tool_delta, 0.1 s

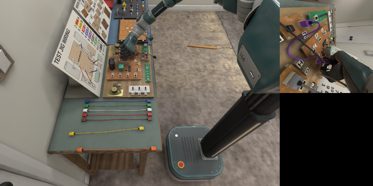R -103 718 795, -71 70 1, -1 0 -100, 2, tips 13 36 124, 17 60 125, 7 45 63, -10 42 56, -22 42 51. Base. Camera 1550, 1 82 57, 100 -1 0

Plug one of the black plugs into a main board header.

R500500500498498502498t505524489i503477490m500500500r500499501l500500500 B500500500
